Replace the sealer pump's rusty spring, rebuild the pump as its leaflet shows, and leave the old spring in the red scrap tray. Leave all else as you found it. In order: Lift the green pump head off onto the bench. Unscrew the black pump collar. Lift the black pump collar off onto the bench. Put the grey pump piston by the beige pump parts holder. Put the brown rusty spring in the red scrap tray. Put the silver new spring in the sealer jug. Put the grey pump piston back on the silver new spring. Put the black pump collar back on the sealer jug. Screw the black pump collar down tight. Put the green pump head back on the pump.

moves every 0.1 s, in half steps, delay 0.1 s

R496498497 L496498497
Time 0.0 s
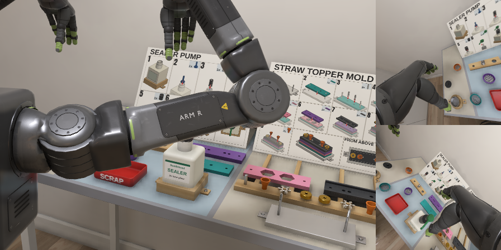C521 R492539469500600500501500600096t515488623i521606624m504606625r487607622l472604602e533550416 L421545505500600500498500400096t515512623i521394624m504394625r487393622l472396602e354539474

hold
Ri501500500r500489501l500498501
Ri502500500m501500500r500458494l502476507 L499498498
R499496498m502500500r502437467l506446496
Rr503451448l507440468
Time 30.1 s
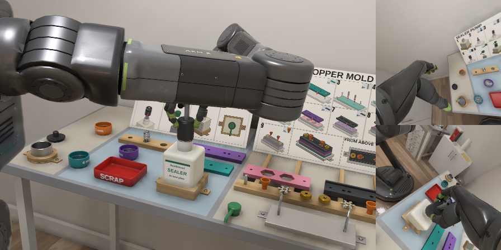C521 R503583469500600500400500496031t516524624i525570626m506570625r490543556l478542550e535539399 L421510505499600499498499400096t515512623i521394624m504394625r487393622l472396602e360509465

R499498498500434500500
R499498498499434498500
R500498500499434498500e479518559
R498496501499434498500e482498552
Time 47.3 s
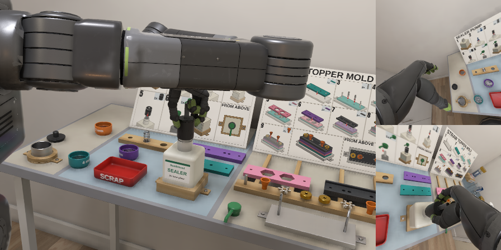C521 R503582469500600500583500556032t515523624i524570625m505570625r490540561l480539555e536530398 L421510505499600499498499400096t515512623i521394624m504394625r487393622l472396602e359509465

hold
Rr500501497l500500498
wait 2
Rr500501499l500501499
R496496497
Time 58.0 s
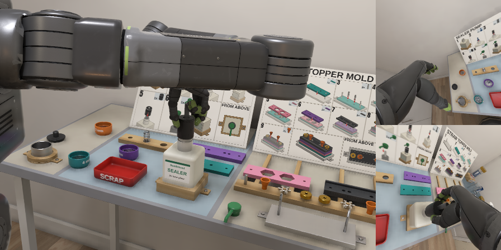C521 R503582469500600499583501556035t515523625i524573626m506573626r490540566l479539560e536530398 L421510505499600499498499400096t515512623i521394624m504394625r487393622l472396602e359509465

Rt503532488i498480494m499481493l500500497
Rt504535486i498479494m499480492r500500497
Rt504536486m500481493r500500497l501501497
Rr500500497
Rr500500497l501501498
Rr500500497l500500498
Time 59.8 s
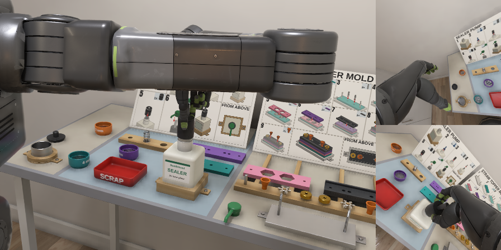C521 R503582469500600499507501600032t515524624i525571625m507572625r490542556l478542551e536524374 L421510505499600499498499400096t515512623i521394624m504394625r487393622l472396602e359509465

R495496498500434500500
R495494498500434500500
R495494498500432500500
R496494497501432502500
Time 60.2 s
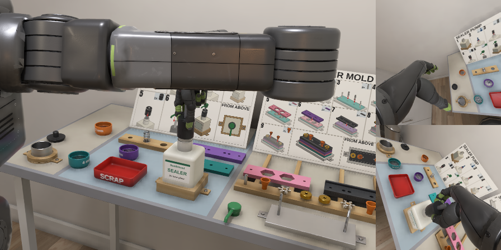C521 R503582469500600499463501593032t514524624i525571625m507571625r490542556l478542551e536523374 L421510505499600499498499400096t515512623i521394624m504394625r487393622l472396602e359509465

R496494497501432502500
R495494496500436500500
R494494497500458500500
hold
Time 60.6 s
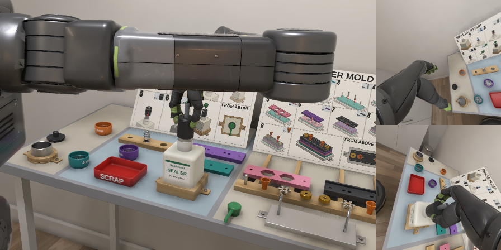C521 R503581469500600500427500568032t514524624i525570625m507571625r490542556l478542551e537525380 L421510506499600499498499400096t515512623i521394624m504394625r487393622l472396602e359509465

hold
Rt506536486i496481494r500501500
hold
R495496496500486500500
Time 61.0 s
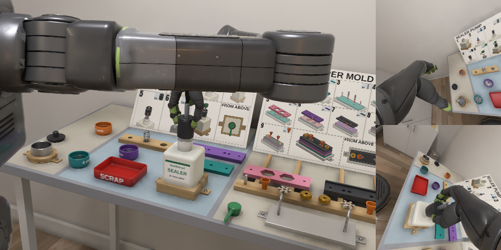C521 R502581469500600500424500565032t514524624i524570625m506571625r490543556l478542551e537525380 L421510505499600499498499400096t515512623i521394624m504394625r487393622l472396602e359509465

R496496497500462500500
R496494497500442500500
R495494496500434500500
R495496496500434500500
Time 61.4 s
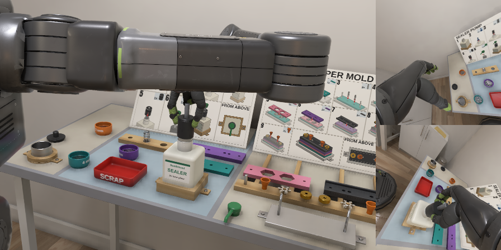C521 R503581469500600500409500542032t515523624i524570625m506571625r490543556l478542551e537528388 L421510506499600499498499400096t515512623i521394624m504394625r487393622l472396602e359509465

R495496496499434498500e495508559
R495494496499432498500
R495494496499432498500
R497496495498434501500e489508560
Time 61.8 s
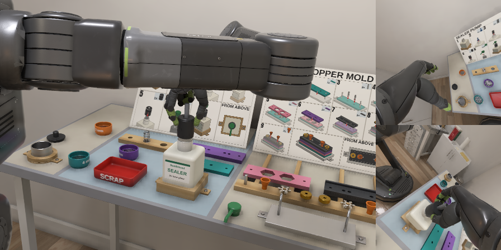C521 R502581469500600501400500498032t516523624i523570625m506570625r490543556l478542551e536530399 L421510506499600499498499400096t515512623i521394624m504394625r487393622l472396602e359509465

R497496495497434499500
R497496495499432498500
R497496495499432498500
R497496495499432498500
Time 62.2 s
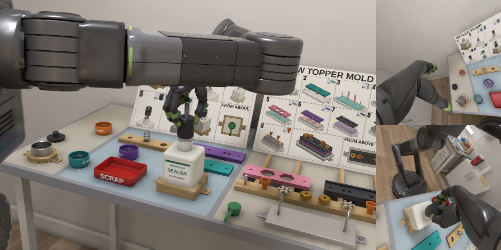C521 R502581469499600501411500454032t516523624i523570625m506570625r490543556l478542551e533531410 L421510506499600499498499400096t515512623i521394624m504394625r487393622l472396602e359509465

R497494495499434498500
R497494495499434498500e483500545
R497496495499432498500
R499496494499446498500e487492532
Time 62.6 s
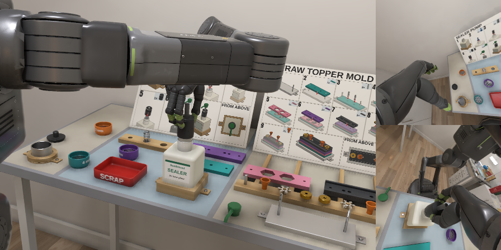C521 R502581469499600501441500420032t517523624i523570625m506570625r490543556l478542551e530532418 L421510506499600499498499400096t515512623i521394624m504394625r487393622l472396602e359509465

Rt501537485m499484494
R500496496498492496500
hold
hold
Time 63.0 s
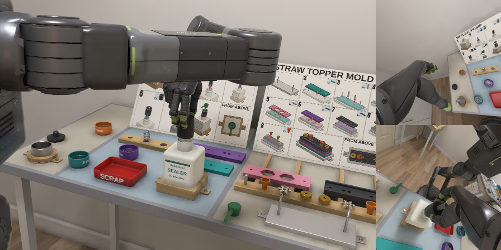C521 R502581469499600500457500410032t517523624i523570625m505569625r490543556l478542551e529531420 L421510505499600499498499400096t515512623i521394624m504394625r487393622l472396602e360509465

R496496497500500500500
hold
Rt500537485
hold
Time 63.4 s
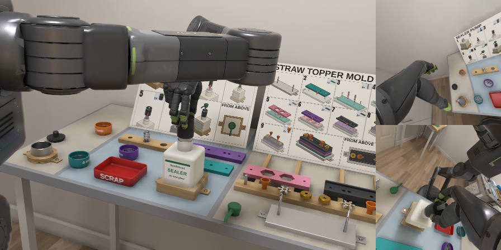C521 R502581469498600501457500410032t517523624i523570625m505569625r490543556l478542551e529531420 L421510505499600499498499400096t515512623i521394624m504394625r487393622l472396602e360509465

Rt499532489i498483495m501486495
Rt500514497i499493499m501494498
Rt501500500i500501500m499500500
Rt500499500i500501500m499501500
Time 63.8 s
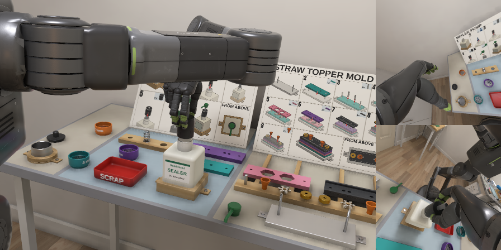C521 R502581469498600500457500410033t517522625i523571625m506570625r490543556l478542551e529531420 L421510505499600499498499400096t515512623i521394624m504394625r487393622l472396602e359509465

R499498498t500499500i500502500m499502500
Rt500499500i500502500m500502500
Rt500497500i500504500m500504500
Rt499491499i500509500m501509500r500499502l500499501
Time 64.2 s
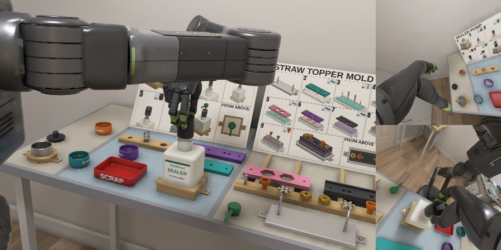C521 R502581469499600500457500410038t517519625i524574626m505572625r490543556l478542551e529531421 L421510505499600499498499400096t515512623i521394624m504394625r487393622l472396602e359509465

Rt498490500i500510500m501510500r500498506l501498505
Rt498493500i500506500r500499504l500498504
Rt499498500r500497504l501499506
Rm501501500r500498504
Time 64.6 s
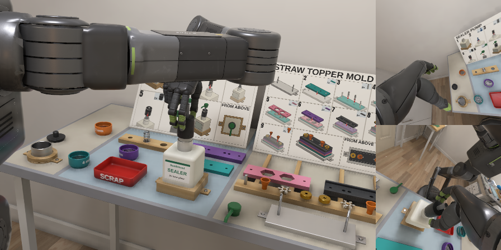C521 R502581469499600500457500410058t516510625i524583626m506583625r490541561l478540555e529531421 L421510505499600499498499400096t515512623i521394624m504394625r487393622l472396602e360509465

R498498496500502500500l501499504
R498496496499530498500l500500502
R498496496499566498500r500501501l500500501
R500496496499590498500r500501501
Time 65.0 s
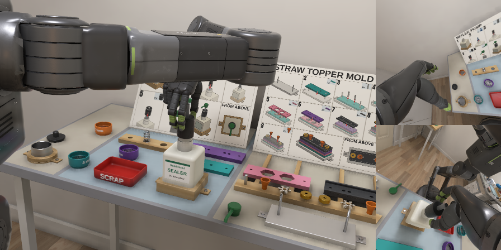C521 R502581469500600500446500416057t515510624i524583626m507583625r490539564l479539559e530531418 L421510506499600499498499400096t515512623i521394624m504394625r487393622l472396602e360509465

R500496496500596500500r500501501
R498496496502596499500
R497496499502596499500r500500501
R497496499503596501500
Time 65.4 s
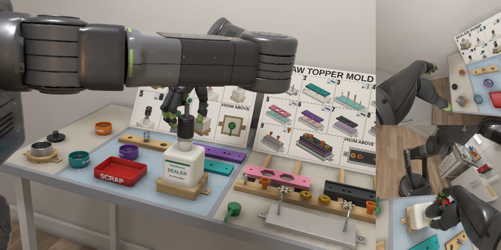C521 R502581469501600500406501467057t515510624i524583626m507583625r490540566l479539560e535530404 L421510505499600499498499400096t515512623i521394624m504394625r487393622l472396602e360509465

R496496497501598502500
R498496496501596502500
R499498498502598499500
R499496498502596499500
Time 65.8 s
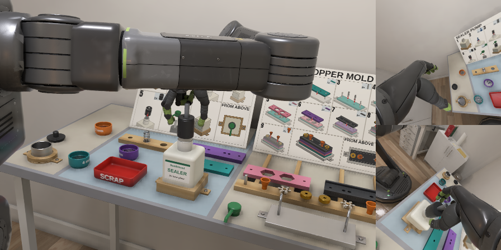C521 R502581469500600499405500532057t515510624i524583626m507583625r490540566l479539560e537527387 L421510505499600499498499400096t515512623i521394624m504394625r487393622l472396602e359509465

R496496497502596499500e499488426
R496496497503592501500
R497496499503588501500
R497498499500584500500
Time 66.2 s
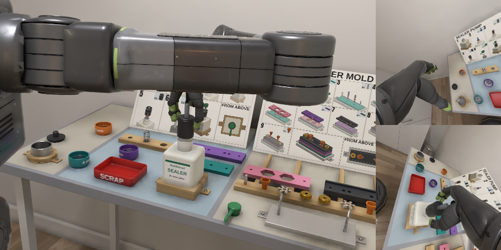C521 R503581469500600500444500583057t515510624i524583626m507583625r490540566l479539560e536525375 L421510505499600499498499400096t515512623i521394624m504394625r487393622l472396602e360509465

R496498500500584500500
R495498498500586500500
R497496499500588500500
R498498501500592500500
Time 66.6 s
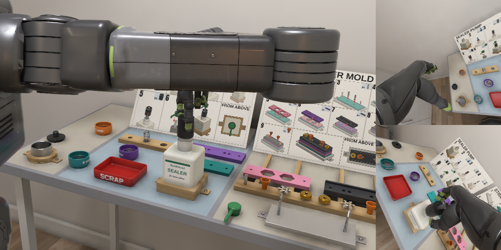C521 R502581469500600499499501600057t515510624i524583626m507583625r490540566l479539560e536524374 L421510505499600499498499400096t515512623i521394624m504394625r487393622l472396602e360509465

R499498503502596499500
R499498503501598497500
R498498501499598498500
R496498500499588498500t500501500e494520600
